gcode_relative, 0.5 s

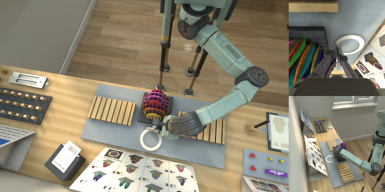R 718 -72 856, 1 -44 -90, 100 1 0, 2. Camera 870 -55 1650, -36 -14 -92, -22 97 -6

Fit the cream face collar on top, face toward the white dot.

G91 G1 X0.6 Y-0.4 Z48.1 A0.0 B0.0 C0.0 S0.0
